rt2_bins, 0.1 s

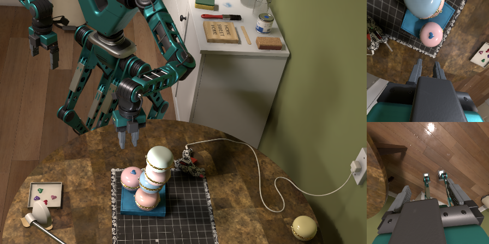R 407 50 188, 0 0 -100, 0 -100 0, 94. L 478 529 158, 4 7 -100, 86 -50 0, 31. Camera 1372 1267 1368, -62 -38 -68, -62 78 13

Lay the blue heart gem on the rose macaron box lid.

0 128 128 128 128 128 128 0 127 127 129 128 128 128 171
